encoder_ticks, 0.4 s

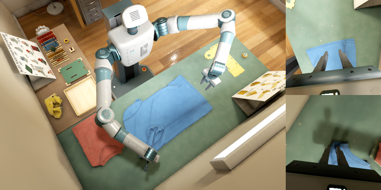R joints 100 32 -117 61 108 -75 81, 760 -336 30, 0 0 -100, -83 -55 0, 25. L joints 123 44 -119 105 -69 80 -37, 583 268 181, 0 0 -100, 100 0 0, 46. Torso joints 605. Base. Camera 794 -418 1452, -29 20 -94, 55 83 1
3182,2416,713,2744,3282,1195,2967,25,3451,2551,697,3245,1267,2959,1628,46,605,0,0,2048

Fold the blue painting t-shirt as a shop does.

3227,2434,718,2793,3285,1163,2979,30,3454,2554,697,3255,1266,2958,1634,46,608,0,0,2048
